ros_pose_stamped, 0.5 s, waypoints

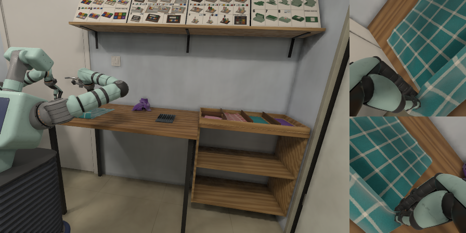R 538 -128 898, -24 0 -97, 97 1 -24, 0, tips 13 34 105, 19 42 105, 4 40 105. L 539 128 898, -24 1 -97, -97 2 24, 0, tips 11 -32 105, 14 -42 105, 3 -40 105. Base. Camera -502 -844 1158, 95 13 -27, 15 -99 6
right_pose: {position: {x: 0.5377, y: -0.1279, z: 0.8977}, orientation: {x: -0.698, y: -0.706, z: 0.085, w: 0.084}}
right_gripper: {position: 0.0000}
right_thumb: {thumb_x: 0.0130, thumb_y: 0.0338, thumb_z: 0.1048}
right_index: {index_x: 0.0193, index_y: 0.0416, index_z: 0.1051}
right_middle: {middle_x: 0.0040, middle_y: 0.0402, middle_z: 0.1055}
left_pose: {position: {x: 0.5386, y: 0.1283, z: 0.8984}, orientation: {x: 0.694, y: -0.710, z: -0.086, w: 0.084}}
left_gripper: {position: 0.0000}
left_thumb: {thumb_x: 0.0106, thumb_y: -0.0318, thumb_z: 0.1055}
left_index: {index_x: 0.0143, index_y: -0.0421, index_z: 0.1052}
left_middle: {middle_x: 0.0028, middle_y: -0.0401, middle_z: 0.1054}
base: {forward: 0.0000, left: 0.0000, turn_left: 0.000}

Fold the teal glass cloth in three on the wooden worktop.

right_pose: {position: {x: 0.5780, y: -0.1280, z: 0.8928}, orientation: {x: -0.684, y: -0.697, z: 0.154, w: 0.150}}
right_thumb: {thumb_x: 0.0139, thumb_y: 0.0478, thumb_z: 0.0998}
right_index: {index_x: 0.0169, index_y: 0.0334, index_z: 0.1018}
right_middle: {middle_x: 0.0037, middle_y: 0.0354, middle_z: 0.1030}
left_pose: {position: {x: 0.5791, y: 0.1270, z: 0.8932}, orientation: {x: 0.686, y: -0.696, z: -0.153, w: 0.150}}
left_thumb: {thumb_x: 0.0140, thumb_y: -0.0494, thumb_z: 0.0996}
left_index: {index_x: 0.0163, index_y: -0.0305, index_z: 0.1006}
left_middle: {middle_x: 0.0036, middle_y: -0.0363, middle_z: 0.1034}
base: {forward: 0.0001, left: 0.0000, turn_left: 0.000}
